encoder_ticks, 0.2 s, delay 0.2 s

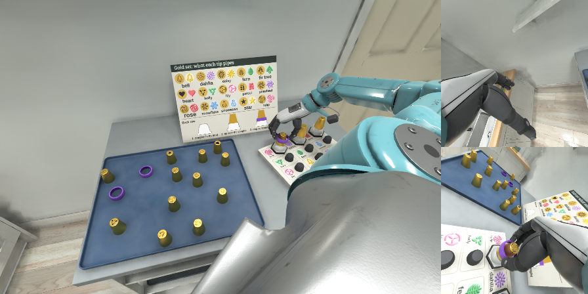R joints 110 113 -124 79 128 -55 -80, 254 -625 907, 0 0 -100, 88 48 0, 37, tips 15 18 124, 21 71 125, 4 70 125. L joints 124 26 -54 64 67 -115 31, 520 226 1426, 0 0 -100, -100 0 0, 96, tips 15 12 123, 21 -106 124, 4 -106 125. Torso joints 346. Base. Head -52 46. Camera 105 -63 1403, 43 -55 -72, -79 -62 0
3299,3333,633,2948,3502,1420,1136,37,15,18,124,21,71,125,4,70,125,3461,2340,1435,2777,2815,738,2400,96,15,12,123,21,-106,124,4,-106,125,346,0,0,2048,1456,2572

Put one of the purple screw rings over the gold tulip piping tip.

3315,3324,597,2932,3518,1433,1117,23,16,38,120,20,57,122,5,63,123,3461,2340,1435,2777,2815,738,2400,96,15,12,123,21,-106,124,4,-106,125,346,0,0,2048,1457,2572
